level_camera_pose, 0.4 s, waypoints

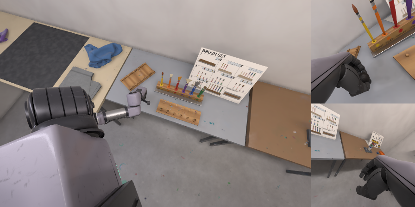R 388 565 -215, 0 100 1, 90 0 44, 24, tips 15 27 124, 22 66 125, 5 66 125, -11 40 66, -27 38 60. L -86 841 388, 0 100 0, -20 0 -98, 22, tips 15 -27 124, 22 -64 125, 5 -64 126, -11 -40 61, -27 -38 56. Base. Head 64 68. Camera 1684, 0 93 37, 100 0 0
R597641196500600501590500544024t500500500i500500500m500500500r500500500l500500500 L478710347500600500480500402022t500500500i500500500m500500500r500500500l500500500 B500500500 E500500

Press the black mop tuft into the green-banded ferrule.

R597641197500600501590500544024t500498500m500501500l500500499 L482707346500600500480500402008t502481494i499508497m500511495r500499497l500499497
